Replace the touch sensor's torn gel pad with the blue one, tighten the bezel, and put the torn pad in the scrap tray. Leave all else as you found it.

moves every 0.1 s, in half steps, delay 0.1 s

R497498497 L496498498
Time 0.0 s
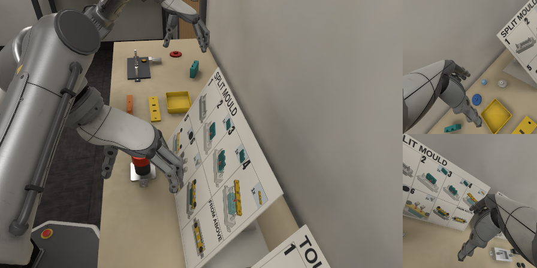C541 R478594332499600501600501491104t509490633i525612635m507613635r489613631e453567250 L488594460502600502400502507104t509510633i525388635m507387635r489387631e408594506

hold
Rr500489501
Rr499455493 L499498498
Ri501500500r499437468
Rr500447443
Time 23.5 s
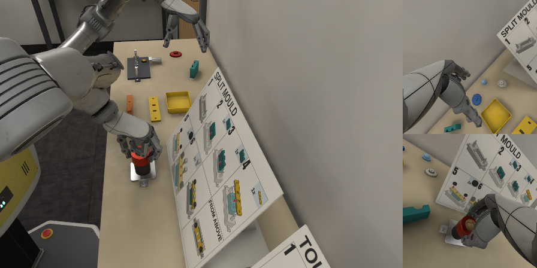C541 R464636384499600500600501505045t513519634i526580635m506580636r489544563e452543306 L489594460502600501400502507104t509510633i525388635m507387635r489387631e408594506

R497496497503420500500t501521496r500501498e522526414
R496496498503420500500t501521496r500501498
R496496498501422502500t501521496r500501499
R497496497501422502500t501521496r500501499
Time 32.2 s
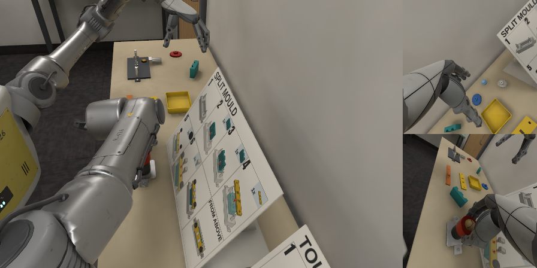C541 R465636383500600500533500594045t513519634i526580636m507579636r489547560e464568275 L489594460502600502400502507104t509510633i525388635m507387635r489387631e408594506

R497498497t499520496
Rt499520496
R499498498500500500500t499520496
Rt499520496
Rt499520496
Rt499520496i499488497
Rt499518497i499489498m499489497
Rt499508499i499495499m500495499
Rt500501500i499500500m500501500
Rt500499500i500501500
Ri500501500m500501500
Ri500501500m500501500
Rt500499500i500502500m500502500
Rt499495500i499507500m500507500r500499502
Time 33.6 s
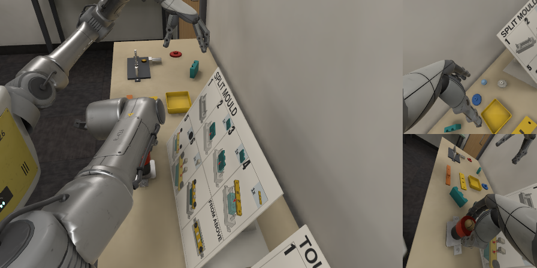C541 R465636383500600500533500594050t513516634i526582636m507582636r489547560e464568275 L489594460502600502400502507104t509510633i525388635m507387635r489387631e408594506

Rt499491500i500509500m500509500r500498505
Rt499493500i500508500m500508500r500499506
Rt500498500r500499506
Ri500501500r500499505
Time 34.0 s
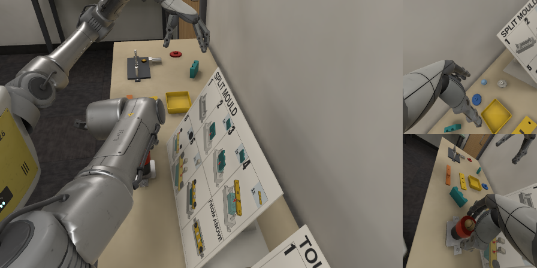C541 R465636383500600500533500594066t512509634i526592636m507591636r489545567e464568275 L489594460502600502400502507104t509510633i525388635m507387635r489387631e408594506

Rr500498504
R496498498498516501500r500499503
R495496497498534501500
R495494497500556500500
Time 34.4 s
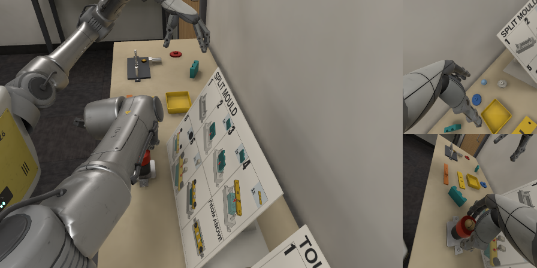C541 R465636383499600500545501590066t512510634i526592636m507591636r489544571e463563277 L489594460502600502400502507104t509510633i525388635m507387635r489387631e408594506

R495496497500576500500
R496498498500588500500
R497498500499592498500
R499498498497592497500e470448604
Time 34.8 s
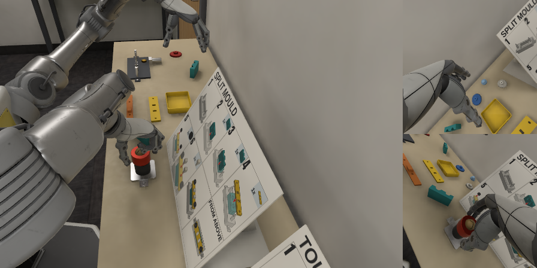C541 R464635383498600501588502548066t512510634i526592636m507591636r489544571e456549291 L488594460502600502400502507104t509510633i525388635m507387635r489387631e408594506

R499498498497592497500
R499498498499592498500
R497500500499590498500e479486599
R497500500497590500500
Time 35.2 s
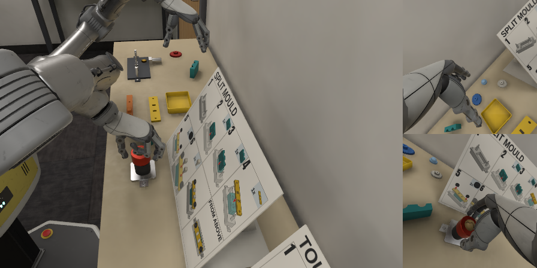C541 R465635384499600502599501483066t512510634i526592636m507591636r489544571e451543311 L489594460502600502400502507104t509510633i525388635m507387635r489387631e408594506

R497498500497592500500
R497500497497592500500
R496500498497590500500
R497500500498576501500e500522550
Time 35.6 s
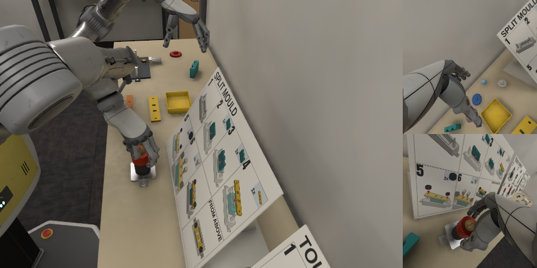C541 R466635385501600501566500425066t512510634i526592636m507591636r489544571e449545326 L489594460502600502400502507104t509510633i525388635m507387635r489387631e408594506

R497500500500558500500
R497498497500534500500
R497500497500514500500
hold
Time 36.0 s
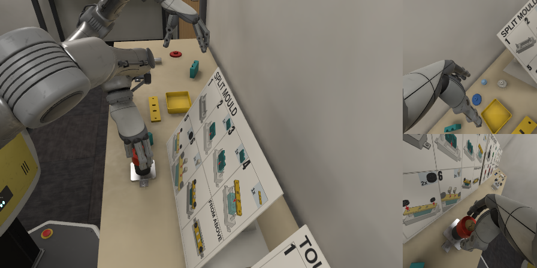C541 R466636385501600501542500409066t512510634i526592636m507591636r489544571e449548330 L489594460502600502400502507104t509510633i525388635m507387635r489387631e408594506

hold
Rm500499500
Rt501504500i500497500m500495500
Rt501505500i500496500
Ri500496500m500494500
Rt501504500i500495500m500494500
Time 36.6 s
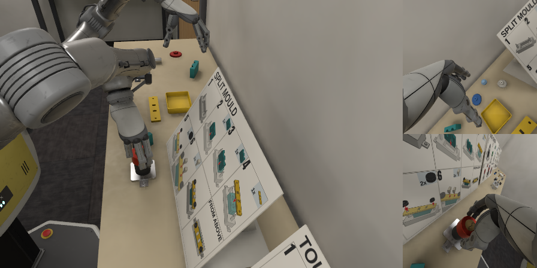C541 R466636385501600501542500409058t513514634i526589636m507587636r489544571e449548330 L489594460502600502400502507104t509510633i525388635m507387635r489387631e408594506

Rt501504500i500495500m500494500
Rt501504500i500495499m500494499
Rt501504500i500494499m500494499
Rt500499500i500495500m500499499
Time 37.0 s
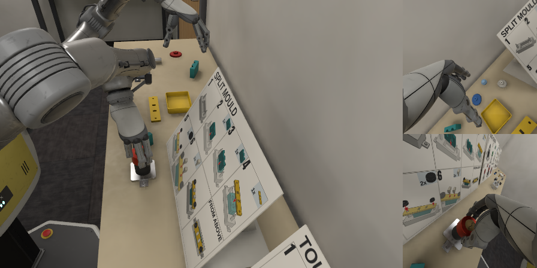C541 R466636385501600501542500409049t513517634i526582635m507581636r489544571e449548330 L489594460502600502400502507104t509510633i525388635m507387635r489387631e408594506

R497498500500488500500
R497498500500472500500t500506499i500499500m500496499
R497498500500452500500t501515498i499495499m500492498r500500497
R499498498500432500500t502523496i499491498m499488497
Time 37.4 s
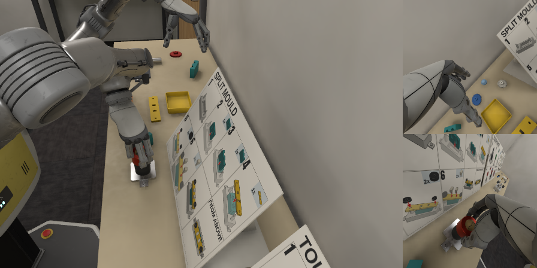C541 R466636385501600501554500416047t513517634i526581636m507580635r489544571e449546328 L489594460502600502400502507104t509510633i525388635m507387635r489387631e408594506

R499496498500422500500t501521496i499490498r500500497
R499496498500422500500t501522496i499489498m500487497r500500497e503484448
R497496497500422500500t501522496r500500497
R497496497500422500500t501522496m500488497r500500497
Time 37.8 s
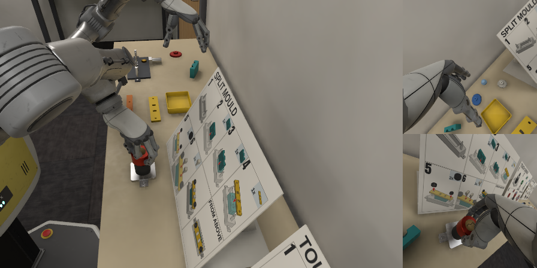C541 R465636385500600501591500458045t513519634i526580635m507579635r489544567e450543317 L489594460502600501400502507104t509510633i525388635m507387635r489387631e408594506

R496496498503422500500t501522495r500501497
R496496498503422500500t501522495r500501497e518510419
R497494497501420502500t501522496r500501497
R497494497500420500500t501521496
